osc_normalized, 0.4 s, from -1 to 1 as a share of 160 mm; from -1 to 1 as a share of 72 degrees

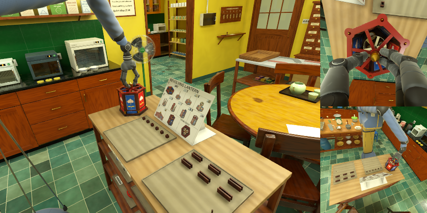R 902 88 215, 1 -1 -100, -100 0 -1, 31, tips 0 -27 176, 15 26 178, -15 26 178. Base. Camera 307 -1088 679, 52 72 -45, 80 -60 -5

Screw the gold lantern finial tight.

[-0.004, 0.018, -0.001, -0.005, 0.010, 0.575, 0.59, 0.000, 0.000, 0.000, 0.000, 0.000, 0.000, 0.000, 0.000, 0.000, 0.000, 0.000, 0.000]
